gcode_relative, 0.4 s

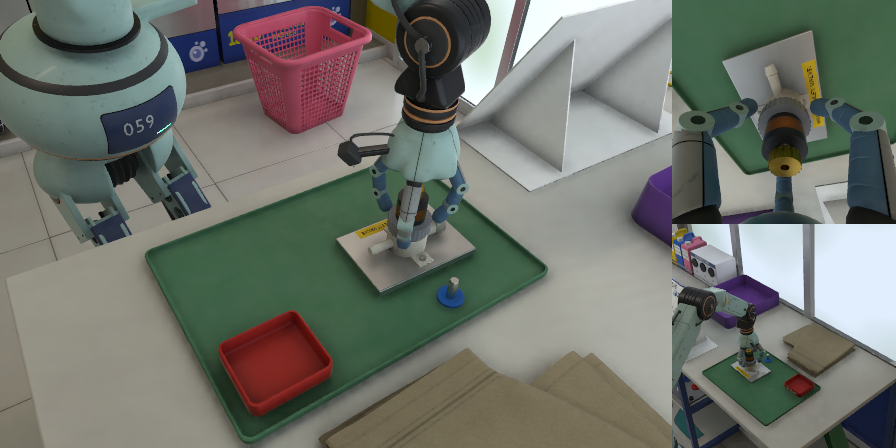R 572 52 63, -1 -1 -100, -41 91 0, 65, tips 0 -41 146, 35 21 146, -35 20 146. Camera 822 -419 531, -46 58 -68, 77 64 3

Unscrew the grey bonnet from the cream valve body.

G91 G1 X0.0 Y-0.3 Z0.7 A-0.4 B-0.3 C-46.9 S65.9
